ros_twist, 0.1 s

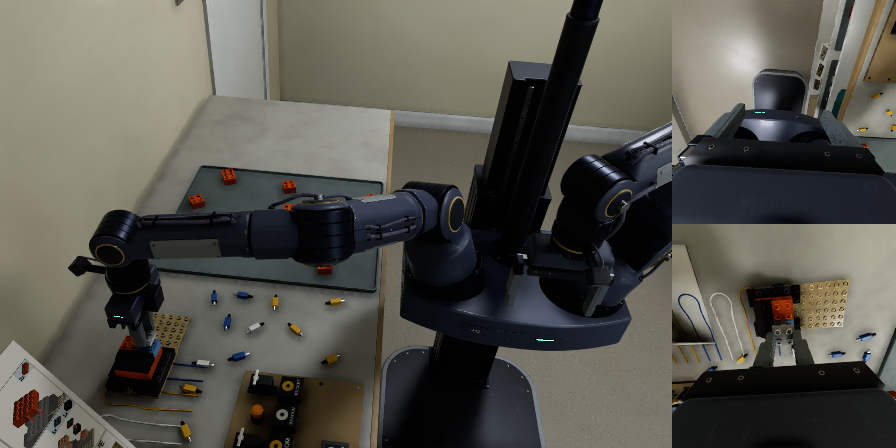R 344 -695 107, 0 0 -100, -100 -1 0, 25. L 308 -21 264, 0 0 -100, 0 -100 0, 110. Base. Camera 945 -304 906, -77 -7 -64, -12 99 4

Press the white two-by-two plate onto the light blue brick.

right_twist: {linear: {x: 0.003, y: -0.002, z: -0.003}, angular: {x: 0.00, y: 0.00, z: 0.00}}
right_gripper: {position: 0.000}
left_twist: {linear: {x: 0.000, y: 0.000, z: 0.000}, angular: {x: 0.00, y: 0.00, z: 0.00}}
left_gripper: {position: 0.110}
cmd_vel: {linear: {x: 0.000, y: 0.000}, angular: {z: 0.00}}
